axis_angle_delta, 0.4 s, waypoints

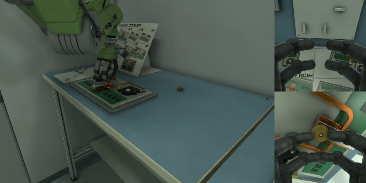R 297 50 40, -13 7 -99, -87 -49 8, 18, tips 18 -16 130, 18 18 131, -18 5 129, -18 -5 129. L 463 318 105, 0 0 -100, -2 100 0, 15, tips 18 15 130, 18 -16 131, -18 -15 130, -18 15 130. Base. Camera -62 -585 283, 59 70 -39, 76 -65 -1

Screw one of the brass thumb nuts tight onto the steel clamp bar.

right position: 1.6 -0.1 -0.3; rotation: -0.10 0.01 -1.00 55.6; gripper: 0.3; thumb: 0.0 1.5 -0.9; index: 0.0 -2.5 -1.6; middle: 0.0 -2.1 -1.6; ring: 0.0 2.1 -1.5
left position: 0.0 0.0 0.0; rotation: 0.67 0.75 -0.04 0.1; gripper: 1.5; thumb: 0.0 0.0 0.0; index: 0.0 0.0 0.0; middle: 0.0 -0.1 0.0; ring: 0.0 0.0 0.0
base: 0.0 0.0 0.0
